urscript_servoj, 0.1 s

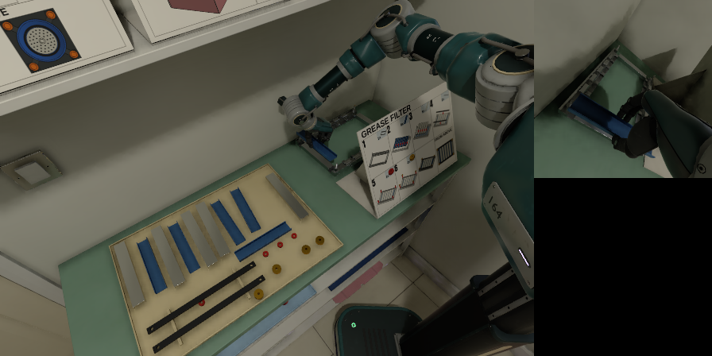R joints 66 78 -108 84 -108 82 -21, 305 -560 936, 0 0 -100, -81 -59 0, 30, tips 15 25 124, 23 69 125, 6 70 125, -10 43 56, -22 42 51. Torso joints 891. Base. Camera 399 218 1649, 8 -65 -76, -100 -5 -7
servoj([1.1453, 1.3555, -1.8818, 1.4632, -1.8912, 1.4295, -0.3597])
rq_move(176)
set_thumb([0.015, 0.025, 0.124])
set_index([0.023, 0.069, 0.125])
set_middle([0.006, 0.070, 0.125])
set_ring([-0.010, 0.043, 0.056])
set_little([-0.022, 0.042, 0.051])
set_torso([0.891])
set_base([0.000, 0.000, 0.0000])

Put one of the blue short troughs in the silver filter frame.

servoj([1.1393, 1.3663, -1.8837, 1.4633, -1.8939, 1.4191, -0.3652])
rq_move(215)
set_thumb([0.016, 0.034, 0.122])
set_index([0.023, 0.063, 0.124])
set_middle([0.006, 0.065, 0.123])
set_base([0.000, 0.000, 0.0001])
